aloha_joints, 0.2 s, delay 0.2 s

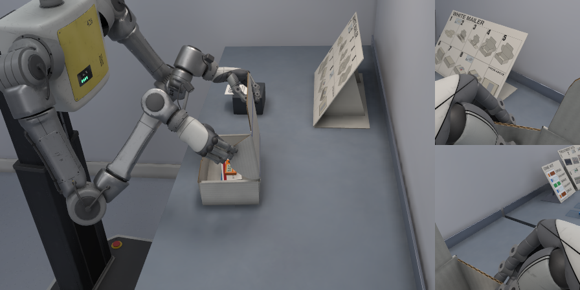R joints 16 13 -36 129 -23 -97 104, 578 -131 202, 57 42 -71, 59 -81 0, 0, tips 17 40 134, 25 56 135, 7 54 134, -11 49 130. L joints 18 22 -41 130 -21 -100 114, 575 152 197, 60 -38 -71, -54 -84 0, 9, tips 16 -38 135, 25 -59 136, 6 -68 136, -11 -77 132. Torso joints 832. Base. Camera 915 -1215 988, -27 78 -56, 96 27 -8
[0.314, 0.378, -0.708, 2.272, -0.365, -1.741, 1.995, 0.09, 0.016, -0.038, 0.135, 0.025, -0.059, 0.136, 0.006, -0.068, 0.136, -0.011, -0.077, 0.132, 0.279, 0.227, -0.628, 2.248, -0.409, -1.687, 1.808, 0.00, 0.017, 0.040, 0.134, 0.025, 0.056, 0.135, 0.007, 0.054, 0.134, -0.011, 0.049, 0.130, 0.832, 0.000, 0.000, 0.000]

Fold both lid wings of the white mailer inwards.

[0.315, 0.376, -0.708, 2.271, -0.365, -1.745, 2.000, 0.00, 0.020, -0.068, 0.122, 0.022, -0.044, 0.129, 0.006, -0.058, 0.132, -0.011, -0.073, 0.131, 0.279, 0.226, -0.628, 2.250, -0.409, -1.688, 1.809, 0.00, 0.016, 0.057, 0.128, 0.024, 0.053, 0.134, 0.006, 0.044, 0.129, -0.011, 0.049, 0.130, 0.832, 0.000, 0.000, 0.000]
